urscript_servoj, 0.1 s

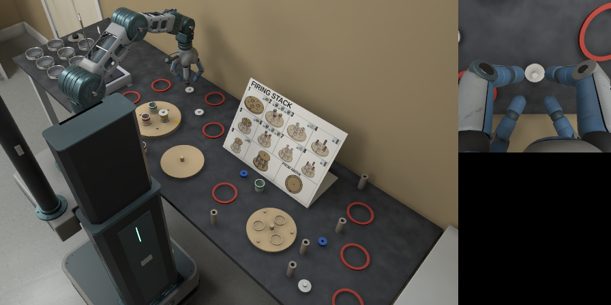R joints 49 32 57 64 0 59 -37, 243 -621 836, 0 1 -100, 71 -71 -1, 45, tips 0 -32 158, 32 0 157, 0 32 157, -32 0 158. Torso joints 594. Base. Camera -891 253 1907, 47 -48 -74, -71 -71 0
servoj([0.8559, 0.5648, 0.9988, 1.1220, 0.0039, 1.0308, -0.6411])
rq_move(183)
set_thumb([0.000, -0.032, 0.158])
set_index([0.032, 0.000, 0.157])
set_middle([0.000, 0.032, 0.157])
set_ring([-0.032, 0.000, 0.158])
set_torso([0.594])
set_base([0.000, 0.000, 0.0000])

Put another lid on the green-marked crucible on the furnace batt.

servoj([0.8530, 0.5700, 1.0014, 1.1278, -0.0018, 1.0124, -0.6393])
set_thumb([0.000, -0.032, 0.157])
set_index([0.033, 0.000, 0.158])
set_middle([0.000, 0.033, 0.158])
